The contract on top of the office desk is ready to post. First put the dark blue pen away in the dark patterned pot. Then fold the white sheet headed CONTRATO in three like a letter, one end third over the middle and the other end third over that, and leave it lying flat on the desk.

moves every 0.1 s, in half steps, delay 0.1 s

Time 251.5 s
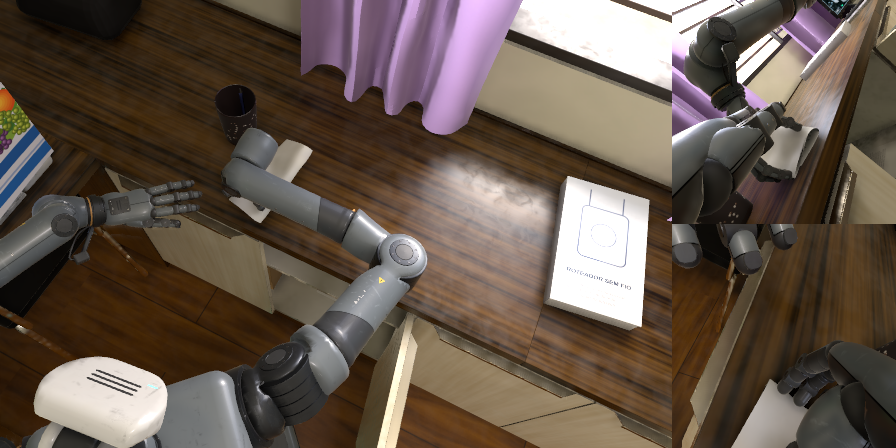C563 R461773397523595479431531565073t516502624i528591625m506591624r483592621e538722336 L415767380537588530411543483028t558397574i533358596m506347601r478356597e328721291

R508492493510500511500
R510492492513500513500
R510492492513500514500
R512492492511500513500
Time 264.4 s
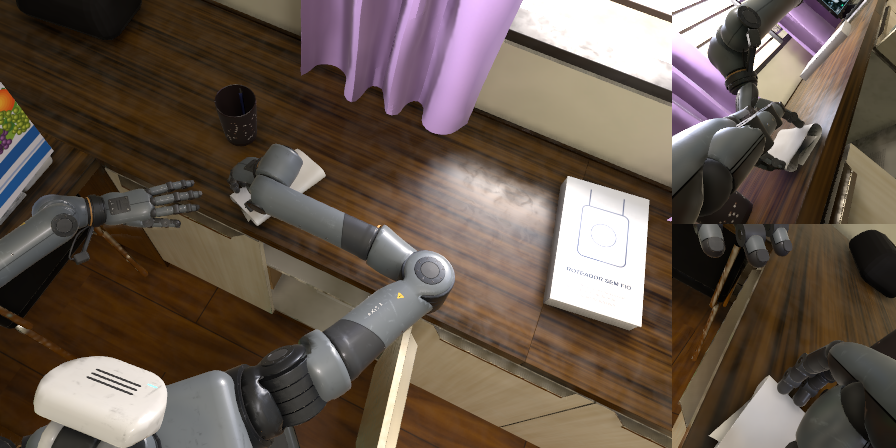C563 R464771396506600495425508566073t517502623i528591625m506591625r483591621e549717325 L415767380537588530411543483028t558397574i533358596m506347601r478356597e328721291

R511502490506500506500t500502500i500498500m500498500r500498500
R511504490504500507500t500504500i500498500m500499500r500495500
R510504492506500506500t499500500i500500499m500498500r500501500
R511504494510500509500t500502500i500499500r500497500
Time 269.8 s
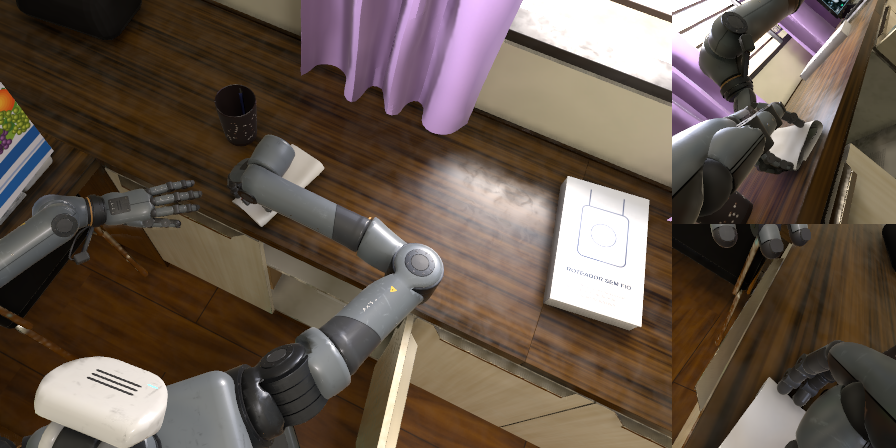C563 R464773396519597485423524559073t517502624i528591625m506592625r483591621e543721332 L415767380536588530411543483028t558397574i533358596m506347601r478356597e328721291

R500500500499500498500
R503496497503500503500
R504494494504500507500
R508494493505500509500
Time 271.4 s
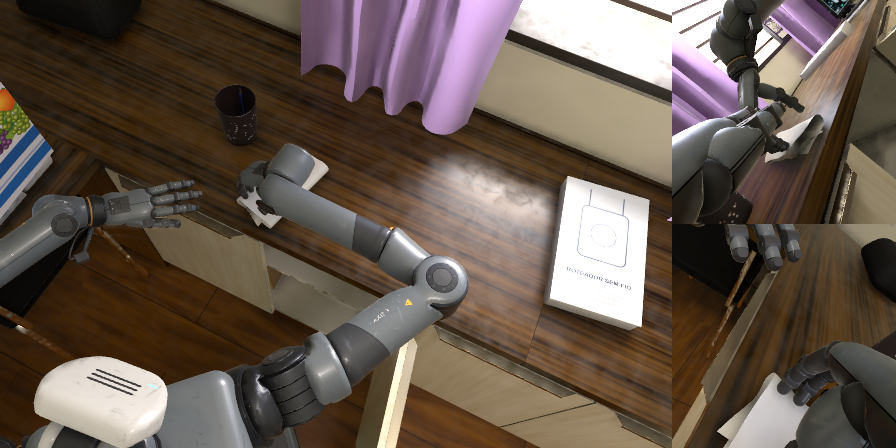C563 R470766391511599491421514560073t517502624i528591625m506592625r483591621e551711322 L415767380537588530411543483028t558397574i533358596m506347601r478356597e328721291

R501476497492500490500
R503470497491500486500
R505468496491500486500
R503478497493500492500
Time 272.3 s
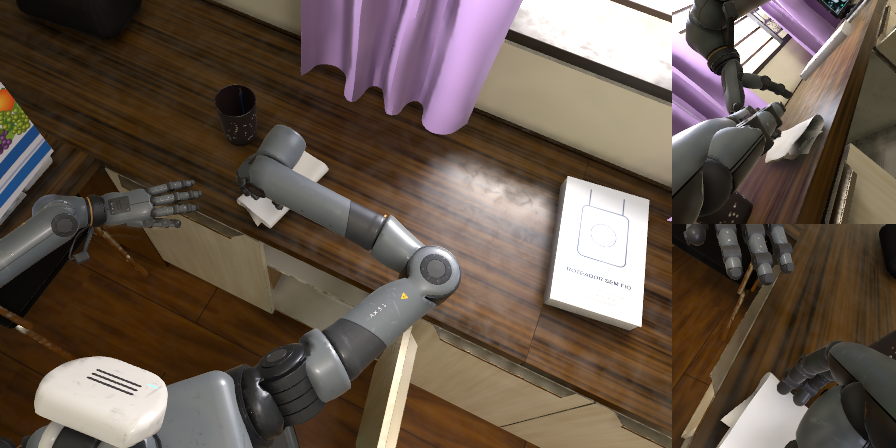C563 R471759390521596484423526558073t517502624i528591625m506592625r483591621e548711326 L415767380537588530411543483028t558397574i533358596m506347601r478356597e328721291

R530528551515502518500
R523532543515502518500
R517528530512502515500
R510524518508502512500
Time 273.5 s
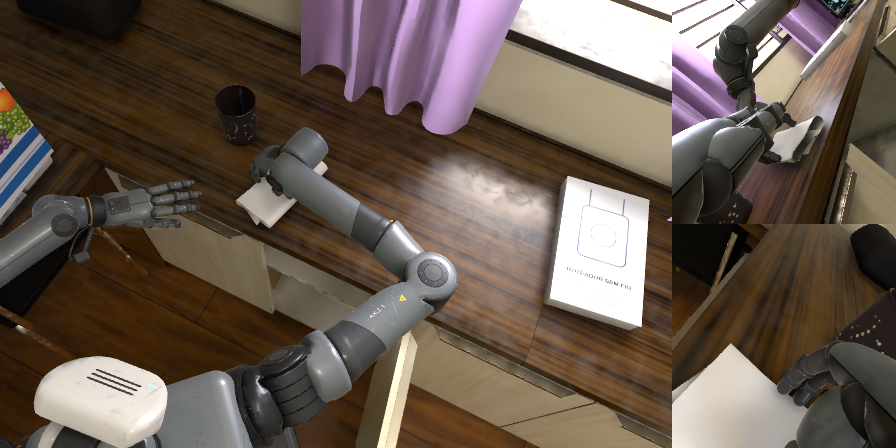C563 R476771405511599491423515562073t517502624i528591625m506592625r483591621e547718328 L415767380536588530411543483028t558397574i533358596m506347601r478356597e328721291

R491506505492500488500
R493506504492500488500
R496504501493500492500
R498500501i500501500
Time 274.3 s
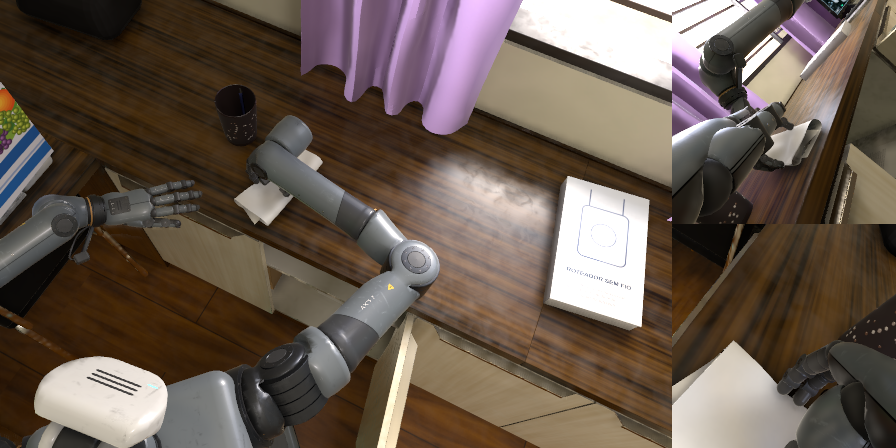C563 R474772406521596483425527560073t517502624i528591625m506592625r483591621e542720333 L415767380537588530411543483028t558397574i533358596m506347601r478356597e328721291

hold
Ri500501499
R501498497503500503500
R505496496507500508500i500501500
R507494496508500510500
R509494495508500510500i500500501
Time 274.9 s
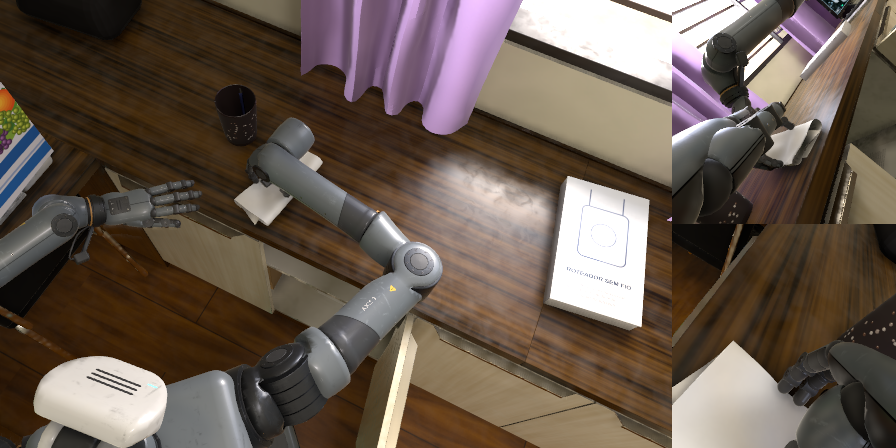C563 R474772405518597486424523561073t517502624i528592624m506592625r483592621e544720331 L415767380537588530411543483028t558397574i533358596m506347601r478356597e328721291

R507496496507500508500
R507494496507500508500
R506494494504500507500i500499500
R504492494504500505500e514482485
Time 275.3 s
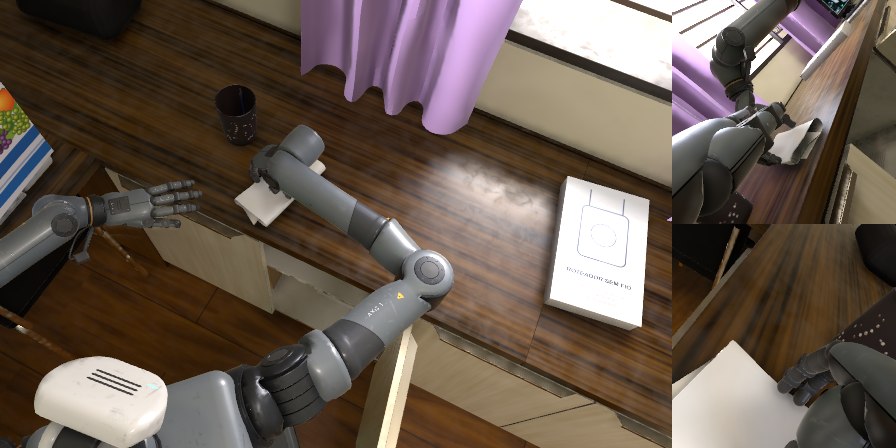C563 R476771405511599492423514562073t517502624i528592625m506592625r483591621e548718327 L415767380537588530411543483028t558397574i533358596m506347601r478356597e328721291

R503492497
R503492497
R504490499
R502486499497500497500
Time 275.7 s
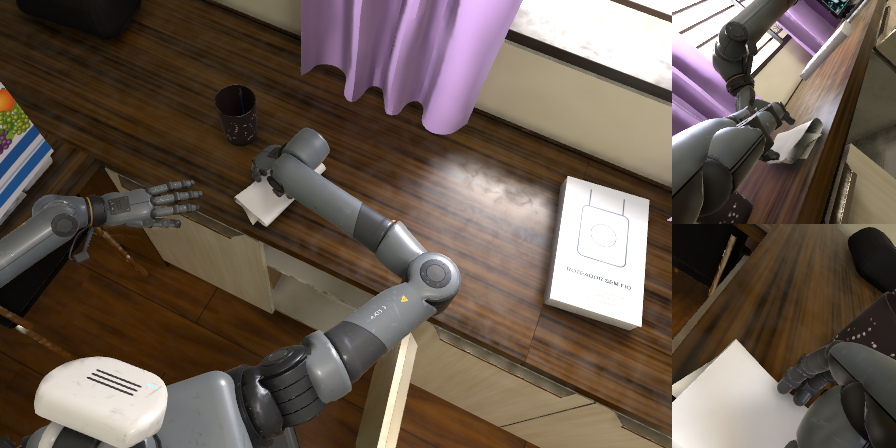C563 R477769404509599493422511562073t517502624i528591625m506592625r483591621e550714324 L415767380537588530411543483028t558397574i533358596m506347601r478356597e328721291

R500480500494500494500
R500476500492500490500
R501468497489500487500
R501462497488500485500
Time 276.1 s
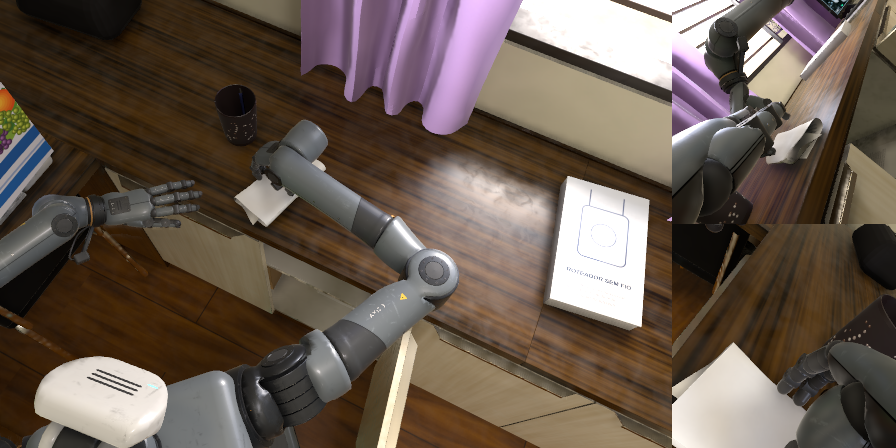C563 R477765403514599490423517561073t517502624i528591625m506592625r483591621e548714327 L415767380537588530411543483028t558397574i533358596m506347601r478356597e328721291

R501474497492500490500
hold
hold
hold
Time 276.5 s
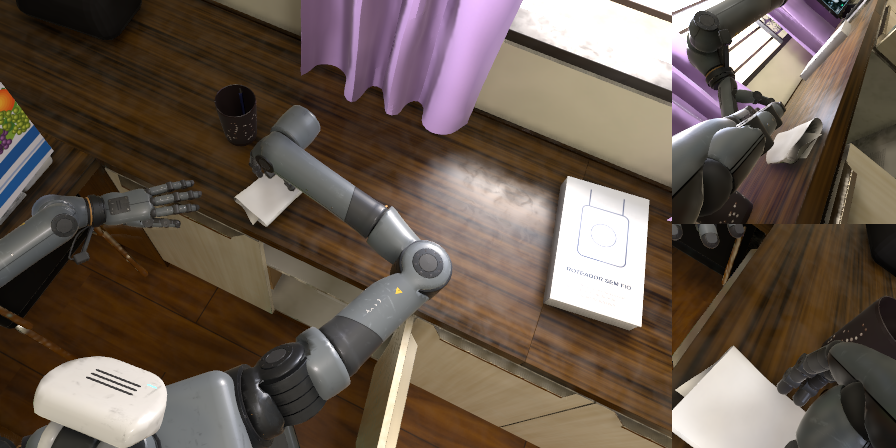C563 R478760403520597484424526560073t517502624i528591625m506592625r483591621e546713330 L415767380537588530411543483028t558397574i533358596m506347601r478356597e328721291

R508474487497500497500t500497500i500503500m500503500r500503500
R518446473496500495500t500496500i500504500
R526424459496500495500t500493500i501507500m500507500r499507500
R532418451496500493500t500497500i500503500m500503500r500503500
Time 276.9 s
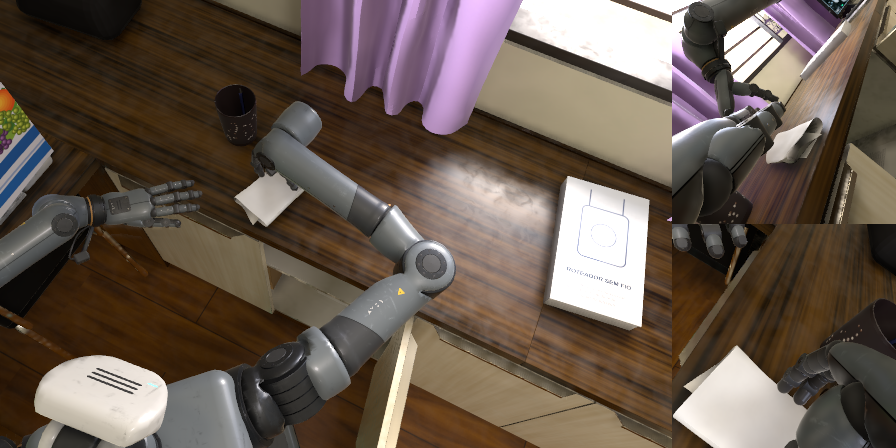C563 R480754400522596483425528560077t517500624i528593625m506594625r483594621e547710328 L415767380537588530411543483028t558397574i533358596m506347601r478356597e328721291

R535416448493500492500t500493500i501507500m500507500r499507500
R535422448491500492500t500497500i500503500m500503500r500503500
R536428445493500492500t500492498i501507499m500508500r499508500
R537438443493500492500i501505498m500507499r499507500
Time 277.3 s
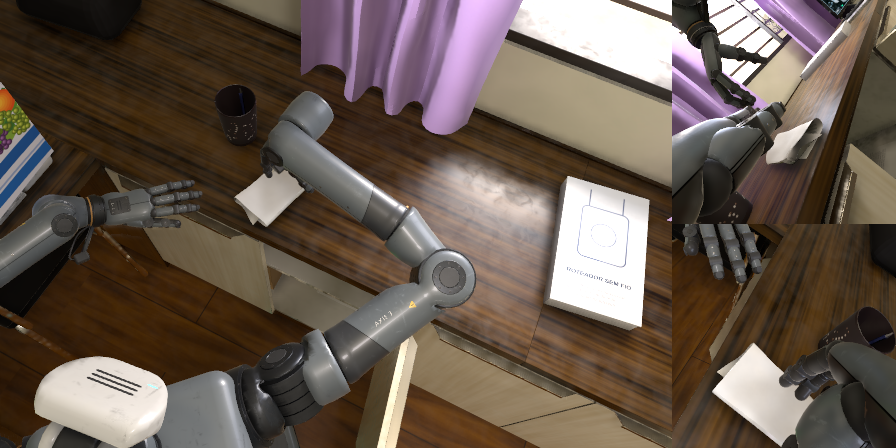C563 R488735387528594478427535558092t517492624i529601625m506601625r483600621e552695318 L415767380537588530411543483028t558397574i533358596m506347601r478356597e328721291

R536450445493500492500
R534462450493500492500
R528472459494500494500i500501500m500501500
R521480468494500496500
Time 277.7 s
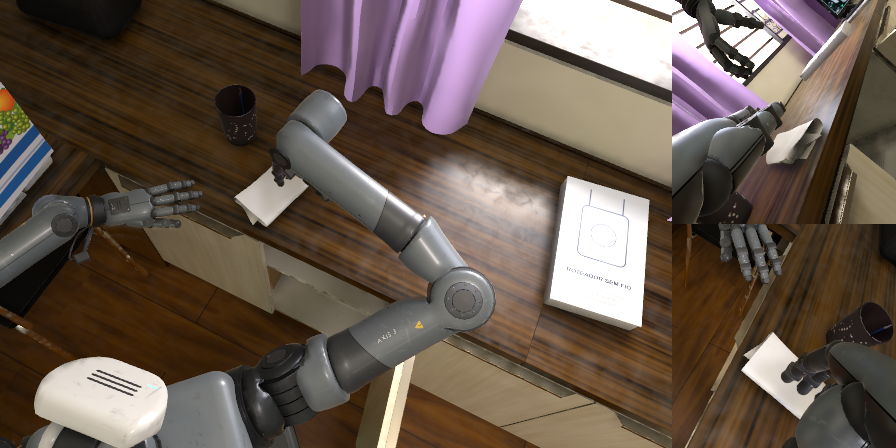C563 R496724376533591475429542557096t517487622i529606623m506607624r482607621e553681306 L415767380537588530411543483028t558397574i533358596m506347601r478356597e328721291

R511490482
R504496494
hold
hold
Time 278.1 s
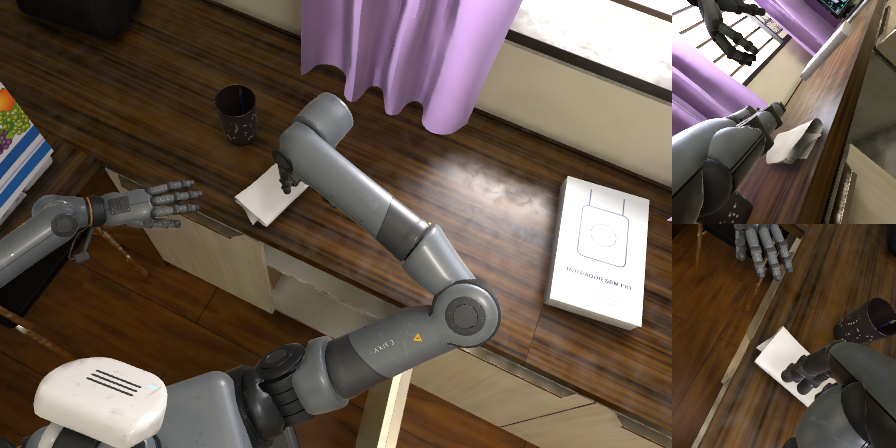C563 R498722372534590473430544556096t517487622i529606623m506608624r482607621e552678303 L415767380537588530411543483028t558397574i533358596m506347601r478356597e328721291

hold
hold
hold
hold
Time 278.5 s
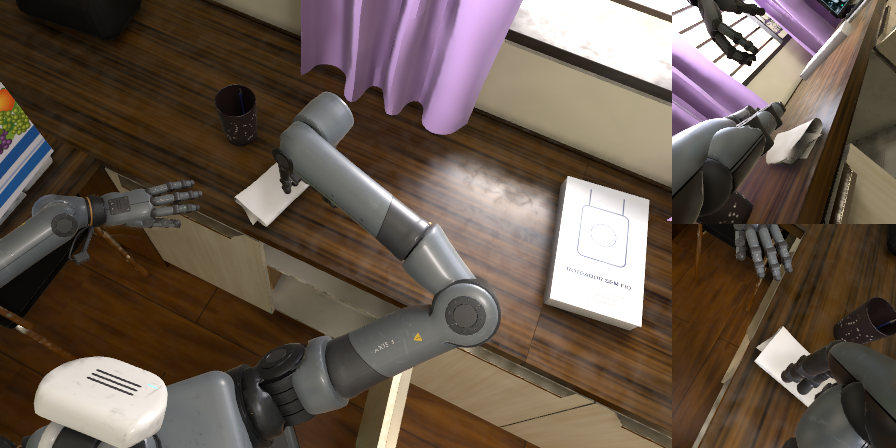C563 R498722372534590473430544556096t517487622i529606623m506608624r482607621e552678303 L415767380537588530411543483028t558397574i533358596m506347601r478356597e328721291

hold
hold
hold
hold
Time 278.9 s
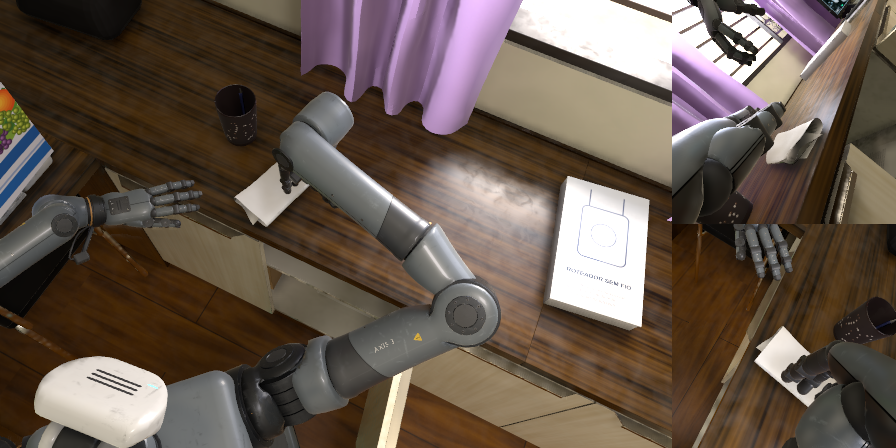C563 R498722372534590473430544556096t517487622i529606623m506608624r482607621e552678303 L415767380537588530411543483028t558397574i533358596m506347601r478356597e328721291

hold
R500500500
done
